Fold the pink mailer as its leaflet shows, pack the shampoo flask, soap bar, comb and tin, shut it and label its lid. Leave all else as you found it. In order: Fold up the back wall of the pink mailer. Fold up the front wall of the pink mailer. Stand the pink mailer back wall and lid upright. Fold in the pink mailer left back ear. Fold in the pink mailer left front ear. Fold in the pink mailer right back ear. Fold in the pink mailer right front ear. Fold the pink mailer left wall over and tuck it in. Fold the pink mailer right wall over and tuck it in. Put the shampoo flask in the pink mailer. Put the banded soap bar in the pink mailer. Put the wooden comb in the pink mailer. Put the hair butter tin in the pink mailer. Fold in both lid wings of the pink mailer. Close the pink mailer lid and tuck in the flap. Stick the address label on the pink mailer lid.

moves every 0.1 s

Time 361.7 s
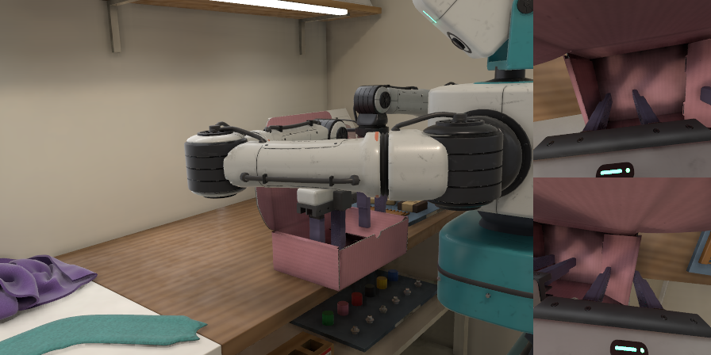C511 R552580504501600500570500571052e610520550 L524594473501600500570500571049e478528413

R501510502
R501509502500500500496
R501508502
R502508503500500499496
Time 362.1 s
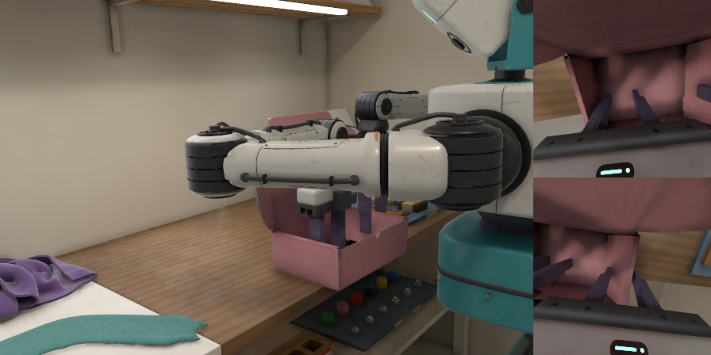C511 R552583504500600500570500571048e611522551 L524594473501600500570500571049e478528413

R502508504
R502508504
R502507504500500500496
R501505503500500500496
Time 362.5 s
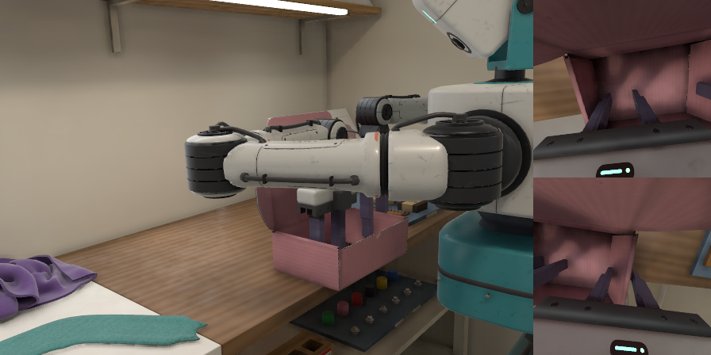C511 R554586506500600500570500571044e613524551 L524594473501600500570500571049e478528413

R501503503
R501503503501500498496
R501503504502500498500
R501502503502500498496
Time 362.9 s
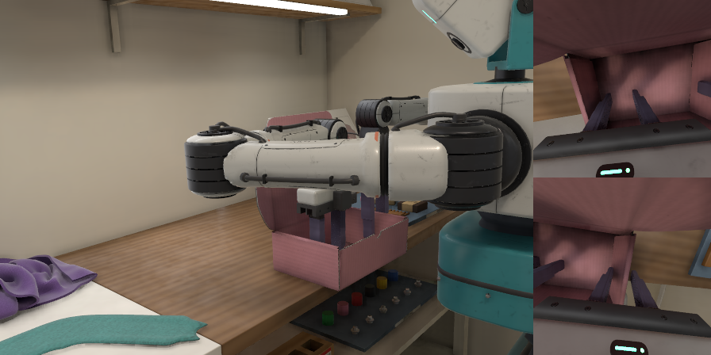C511 R554587507502600501570498571041e613524551 L524594473501600500570500571049e478528413

R501502503502500498500
R501502502502500498496
R501503502502500498500
R501503503502500497496
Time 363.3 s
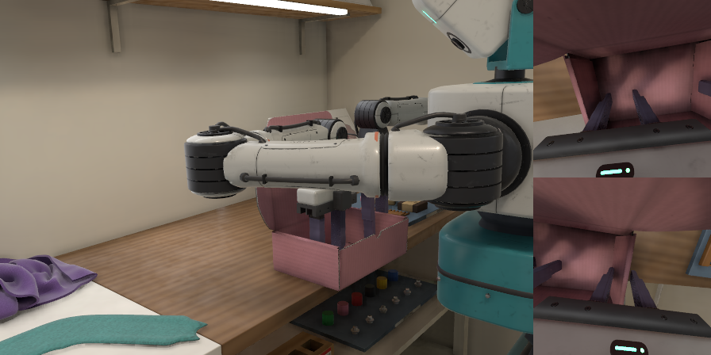C511 R555587507504600504570494571040e611523551 L524594473501600500570500571049e478527413

R501503503501500498496
R501504503
hold
R502504504501501499496
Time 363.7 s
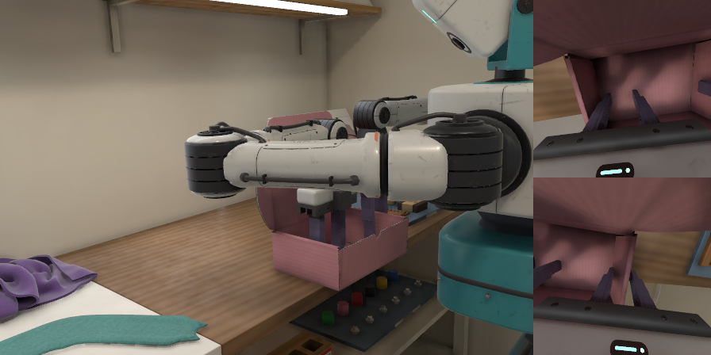C511 R554587507505600504570494572037e610523551 L524594473501600500570500571049e478527413

R502504503501501499496
hold
R503504504501500498496
hold
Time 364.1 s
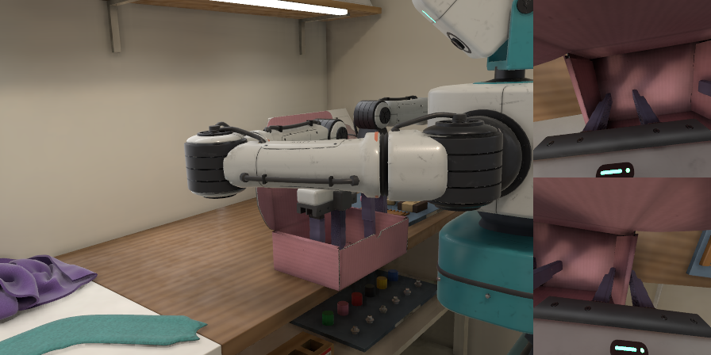C511 R554587506504600504570495571032e610524551 L524594473501600500570500571049e478527413

hold
hold
R503504505501500498496
hold
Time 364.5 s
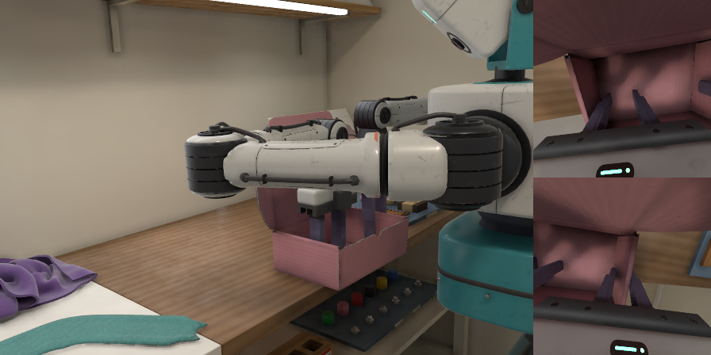C511 R554587506504600503570495572029e611524551 L524594473501600500570500571049e478527413

R504504505502501498496
hold
R504504506502500497500
hold
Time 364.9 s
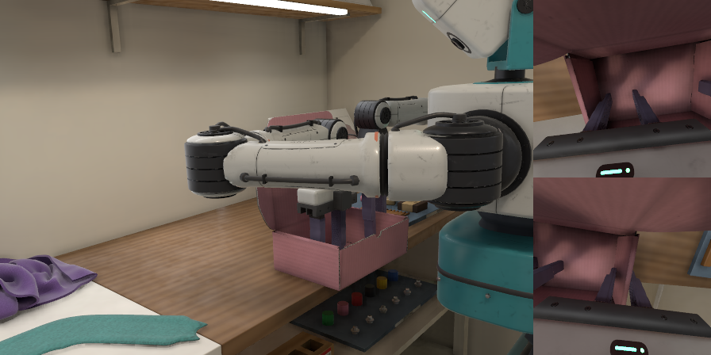C511 R554587506503600503570496571027e611524551 L524594473501600500570500571049e478528413

R504504506502500497496
R504503505502500497490 L499513499
R503502505501501498500
R502502504501501498490
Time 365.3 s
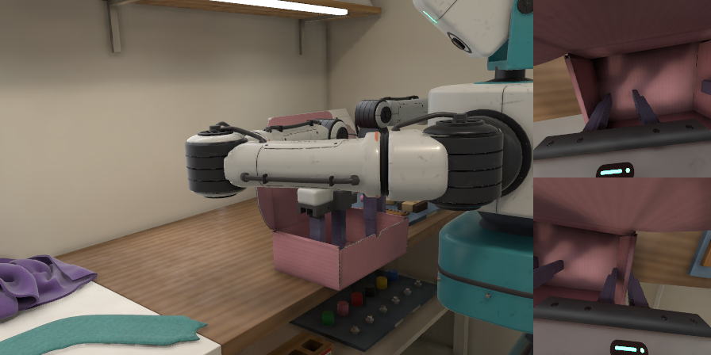C511 R554587506502600502570497571020e612524551 L524594473501600500570500571049e478528413

R501502503502500498490
R501501502503500497491
R501501503503500497492
R500502501503500497494
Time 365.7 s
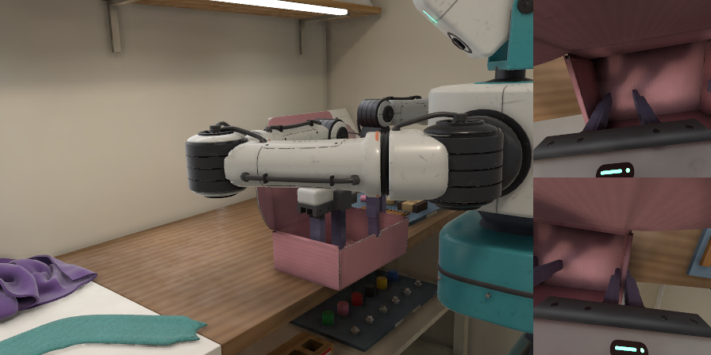C511 R555587507502600501570498571009e614524551 L524594473501600500570500571049e478528413

R499502501502500497495
hold
hold
hold
R500503501
hold
R500504501
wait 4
R500505501502500497507
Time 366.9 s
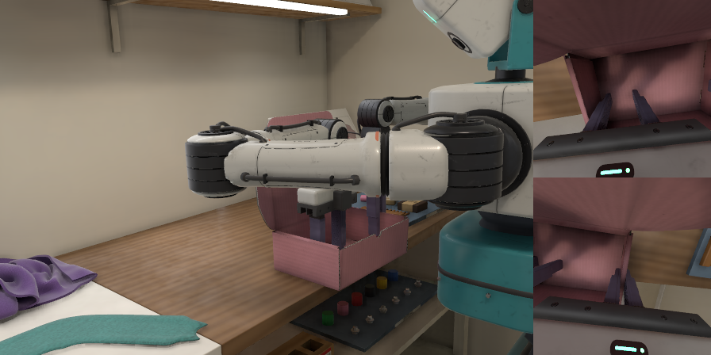C511 R555587507501600501570498571008e614524552 L524594473501600500570500571049e478528413

hold
R499506500501500498500
R499507500
R499509500
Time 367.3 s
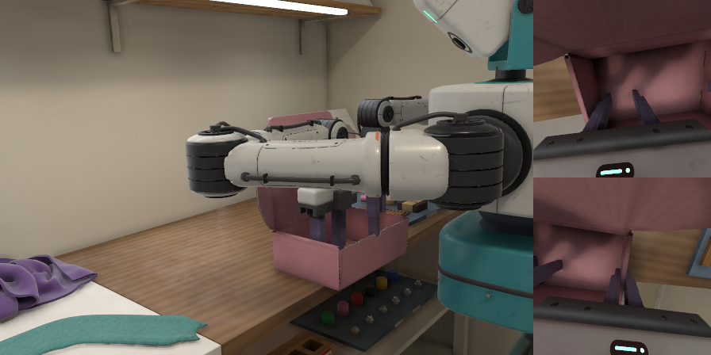C511 R555587507502600501570498571009e614524551 L524594473500600500570500571049e478528413

R499510500
R499511501500500499507
R499512501
R500512501501500498500
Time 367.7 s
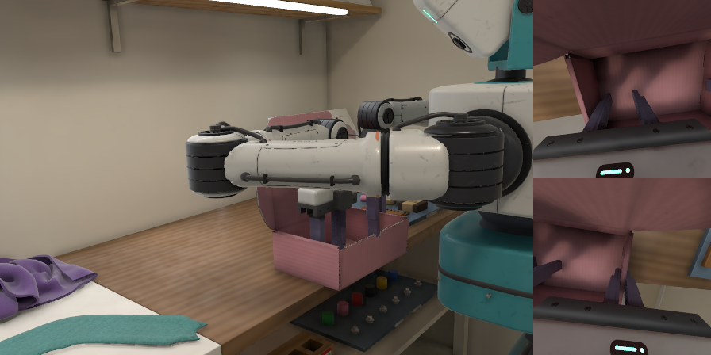C511 R555588507501600501570498572009e614525552 L524594473500600500570500571049e478528413

R500511500
hold
hold
hold
R499504500500500499506 L499509499
